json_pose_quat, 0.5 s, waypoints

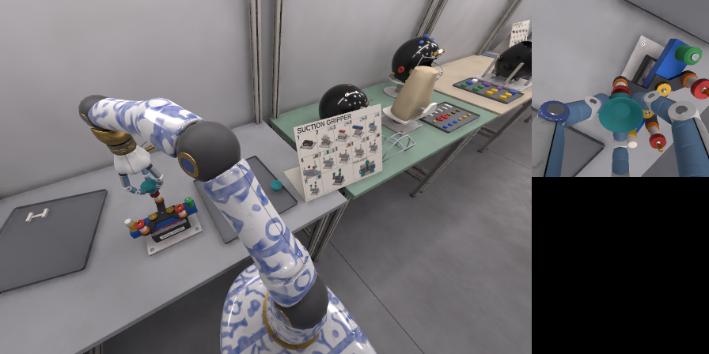R 546 227 181, 0 0 -100, -100 9 0, 28, tips 0 -22 146, 19 10 146, -19 11 146. Base. Head -30 47. Camera 9 111 657, 59 -34 -73, -50 -87 0
{"arm": {"position": [0.546, 0.227, 0.181], "rotation": [0.000, -0.676, 0.737, 0.003], "gripper": 0.028, "thumb": [0.000, -0.022, 0.146], "index": [0.019, 0.010, 0.146], "middle": [-0.019, 0.011, 0.146]}, "base": [0.000, 0.000, 0.000], "head": [-0.524, 0.819]}

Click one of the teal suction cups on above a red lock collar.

{"arm": {"position": [0.546, 0.227, 0.180], "rotation": [0.001, -0.676, 0.737, 0.003], "gripper": 0.012, "thumb": [0.000, -0.018, 0.144], "index": [0.012, 0.007, 0.143], "middle": [-0.013, 0.007, 0.143]}}
